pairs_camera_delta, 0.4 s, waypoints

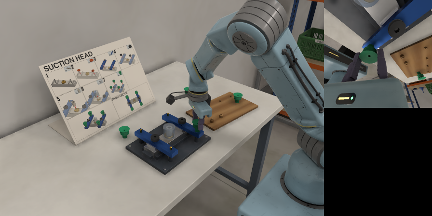R 118 41 1036, 0 85 53, -28 -50 82, 38. Base. Camera 1535, 0 -85 -53

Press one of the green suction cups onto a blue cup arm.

position x=-1 y=-1 z=-1 rotation rx=-0.1 ry=-0.3 rz=-0.4 grip=+16 | base forward=+0 left=+0 turn_left=+0.0
